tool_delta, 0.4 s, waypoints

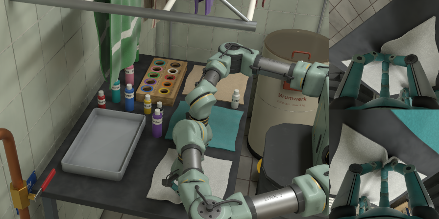R 130 1013 1162, 0 100 0, 97 0 -24, 2, tips 0 -14 143, 7 4 141, -4 3 139. L 90 1013 992, 0 100 0, -97 0 24, 2, tips 0 7 139, 8 -2 139, -11 -3 141. Base. Camera 1027, 2 57 82, 100 -3 0

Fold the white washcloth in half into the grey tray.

R500500504500501500508t500499502i504502504m493503505 L501501504500500500505t500505505i503497504m502497503 B500500500
